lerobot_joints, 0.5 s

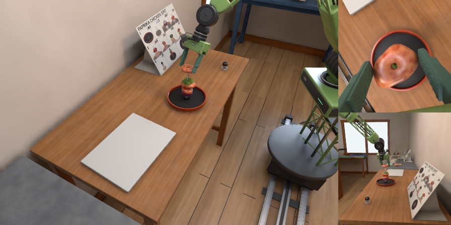R joints -6 31 102 35 29 115, 901 150 194, 33 31 -89, 67 -74 -1, 72. Torso joints 605. Base. Camera 967 1106 815, 2 -72 -69, -100 -2 -1
{"j1.pos": -5.6, "j2.pos": 31.3, "j3.pos": 102.1, "j4.pos": 34.7, "j5.pos": 29.1, "j6.pos": 115.3, "grip.pos": 69, "t1.pos": 605.0, "forward.pos": 0.0, "left.pos": 0.0, "turn_left.pos": 0.0}

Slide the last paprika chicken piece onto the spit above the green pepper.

{"j1.pos": -5.7, "j2.pos": 32.6, "j3.pos": 103.8, "j4.pos": 38.6, "j5.pos": 26.3, "j6.pos": 110.9, "grip.pos": 67, "t1.pos": 605.0, "forward.pos": 0.1, "left.pos": 0.1, "turn_left.pos": 0.0}
